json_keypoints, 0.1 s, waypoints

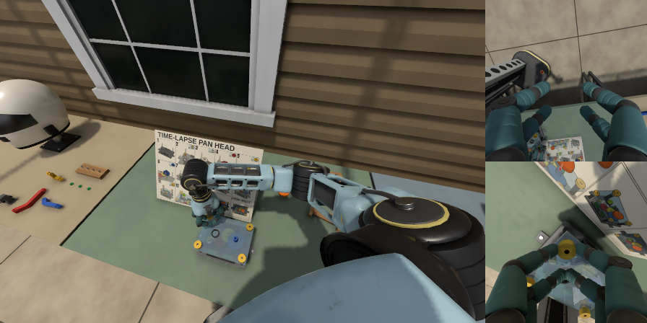R 398 -71 90, -13 0 -99, -4 -100 0, 17, tips 18 -16 130, 19 18 131, -19 5 127, -19 -7 127. L 236 472 372, 0 0 -100, 82 57 0, 40, tips 19 28 131, 19 -28 131, -19 -28 131, -19 27 131. Base. Head -30 48. Camera 121 -39 677, 58 -33 -74, -50 -87 0
{"right": {"points": [414.2, -70.9, 208.6, 399.2, -52.1, 89.6, 397.6, -89.4, 89.7], "thumb": [18.4, -15.8, 130.0], "index": [18.6, 17.8, 131.1], "middle": [-18.6, 5.2, 126.9], "ring": [-18.6, -6.8, 127.1]}, "left": {"points": [235.8, 472.2, 491.6, 260.8, 489.2, 371.6, 211.6, 454.8, 371.5], "thumb": [18.6, 28.1, 131.1], "index": [18.6, -28.1, 131.3], "middle": [-18.6, -28.1, 131.3], "ring": [-18.6, 27.5, 131.2]}, "base": [0.0, 0.0, 0.000], "head": [-0.524, 0.838]}

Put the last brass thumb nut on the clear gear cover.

{"right": {"points": [414.6, -68.8, 208.2, 412.2, -50.0, 89.2, 394.9, -65.0, 89.3], "thumb": [18.6, -4.1, 125.6], "index": [18.6, -2.6, 122.8], "middle": [-18.6, -2.0, 123.4], "ring": [-18.6, 0.7, 123.7]}, "left": {"points": [235.5, 473.0, 491.2, 261.0, 489.8, 371.3, 211.3, 455.5, 371.1], "thumb": [18.6, 27.8, 131.2], "index": [18.6, -28.5, 131.3], "middle": [-18.6, -28.5, 131.3], "ring": [-18.6, 28.6, 131.3]}, "head": [-0.511, 0.839]}
